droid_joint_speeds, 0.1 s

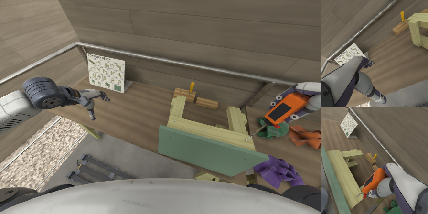R joints 124 111 -92 128 105 -84 10, 334 -401 476, -6 17 -98, 97 25 -1, 37, tips 13 17 128, 21 69 128, -1 70 132, -10 43 56, -22 41 51. L joints 29 79 -28 133 63 -67 37, 445 290 348, 0 0 -100, -97 26 0, 96, tips 15 13 123, 21 -106 124, 4 -106 126, -12 -107 121, -28 -105 102. Torso joints 819. Base. Head 0 52. Camera 125 0 764, 62 0 -79, 0 -100 0

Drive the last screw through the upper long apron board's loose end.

[-0.03, 0.06, -0.04, 0.04, -0.04, 0.05, -0.04, 0.77, 0.000, 0.000, 0.000, 0.000, 0.000, 0.000, 0.000, 0.000, 0.000, 0.000, 0.000, 0.000, 0.000, 0.000, 0.000, 0.00, 0.00, 0.00, 0.00, 0.00, 0.00, 0.00, 0.00, 0.000, 0.000, 0.000, 0.000, 0.000, 0.000, 0.000, 0.000, 0.000, 0.000, 0.000, 0.000, 0.000, 0.000, 0.000, -0.001, 0.000, 0.000, 0.00, 0.00, 0.00]
